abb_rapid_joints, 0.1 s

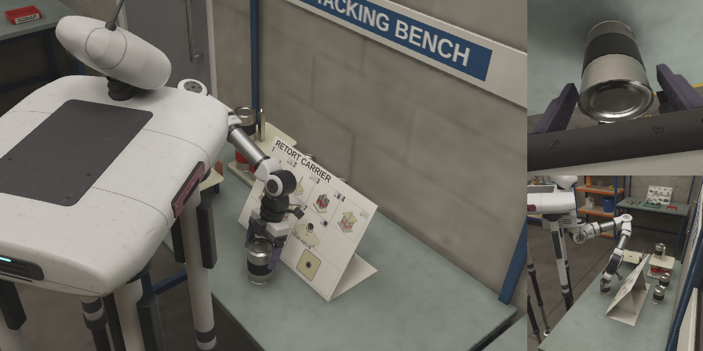R joints -14 100 107 136 77 73 -80, 391 -214 884, -25 18 -95, -58 -81 0, 95. Torso joints 686. Base. Camera -739 -572 2040, 77 24 -60, 29 -96 0
MoveAbsJ [-14.0,100.2,107.4,136.1,76.7,72.8,-80.0], vmax, fine, tool0;
g_MoveTo 95.4;
Set_torso [685.9];
Set_base [0.0,0.0,0.0];

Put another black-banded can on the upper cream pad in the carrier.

g_MoveTo 55.4;
Set_base [0.1,0.3,0.0];
